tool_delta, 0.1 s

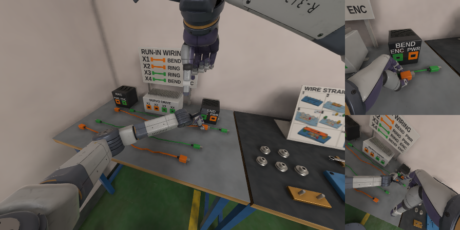R 49 115 311, 0 100 0, 28 0 96, 72, tips 15 -12 123, 15 106 124, 6 43 74, -10 40 66, -21 39 60. L 187 467 525, 59 81 0, -16 11 -98, 7, tips 15 -32 124, 15 -65 125, 7 -44 65, -10 -41 57, -22 -41 52. Base. Head 16 36. Camera 496, 0 59 81, 100 0 0

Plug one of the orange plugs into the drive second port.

R500500500500500500499t500500500i500500500m500500500r500500501l500500500 L506499477500500500493t504465482i507536482m500499498r499499499l500500500
